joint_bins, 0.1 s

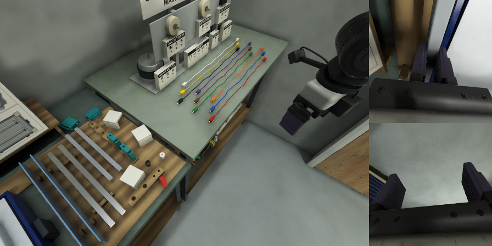R joints 14 109 3 132 115 -90 40, 309 -400 304, 0 0 -100, 0 -100 0, 94. L joints 81 67 -85 64 88 -86 -70, 539 611 113, 0 0 -100, -92 -38 0, 15. Torso joints 304. Base. Head -29 53. Camera 224 -36 617, 52 -29 -80, -49 -87 0

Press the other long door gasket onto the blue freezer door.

128 128 128 128 128 128 128 255 126 130 128 132 128 130 130 1 128 128 128 128 128 128
